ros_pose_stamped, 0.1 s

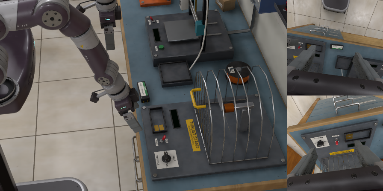R 470 -184 1038, 35 0 -94, 1 100 0, 94. L 412 47 1202, 0 0 -100, 0 100 0, 94. Camera 413 -1262 2207, 6 71 -70, 99 -12 -4
right_pose: {position: {x: 0.4695, y: -0.1842, z: 1.0383}, orientation: {x: 0.004, y: 0.984, z: -0.001, w: 0.177}}
right_gripper: {position: 0.0938}
left_pose: {position: {x: 0.4116, y: 0.0473, z: 1.2021}, orientation: {x: 0.000, y: -1.000, z: -0.001, w: 0.001}}
left_gripper: {position: 0.0940}

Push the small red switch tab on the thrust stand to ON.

finished: true
